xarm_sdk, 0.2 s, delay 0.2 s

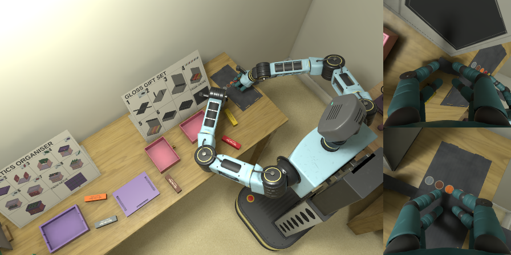R 603 -74 26, 44 23 -87, 47 -88 1, 18, tips 19 -16 131, 19 17 131, -19 17 131, -19 -16 131. L 573 76 42, 24 -30 -92, 58 -72 38, 23, tips 19 17 131, 19 -22 132, -19 -16 131, -19 17 132. Base. Camera -11 643 1515, 34 -23 -91, -59 -81 -2
right.set_servo_cartesian([603.4, -74.2, 26.2, 179.5, -30.0, 28.5])
right.set_gripper_position(134)
right.move_thumb(18.6, -16.5, 130.9)
right.move_index(18.6, 17.3, 131.4)
right.move_middle(-18.6, 17.3, 131.0)
right.move_ring(-18.6, -16.2, 130.6)
left.set_servo_cartesian([573.3, 75.5, 42.3, 157.6, -0.1, 38.5])
left.set_gripper_position(173)
left.move_thumb(18.6, 16.9, 131.1)
left.move_index(18.6, -22.1, 132.3)
left.move_middle(-18.6, -16.2, 130.8)
left.move_ring(-18.6, 17.2, 131.6)
base.move(0.0, 0.0, 0.0)

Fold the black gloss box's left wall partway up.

right.set_servo_cartesian([603.2, -74.4, 20.9, 180.0, -30.0, 28.1])
right.set_gripper_position(132)
right.move_thumb(18.6, -16.5, 131.6)
right.move_index(18.6, 16.4, 131.1)
right.move_middle(-18.6, 15.5, 131.0)
right.move_ring(-18.6, -18.1, 131.5)
left.set_servo_cartesian([576.7, 40.3, 93.4, 161.4, 0.0, 38.1])
left.set_gripper_position(44)
left.move_thumb(18.6, 17.1, 131.4)
left.move_index(18.6, -11.0, 129.1)
left.move_middle(-18.6, -16.6, 131.3)
left.move_ring(-18.6, 16.9, 131.5)
base.move(0.0, 0.1, 0.0)
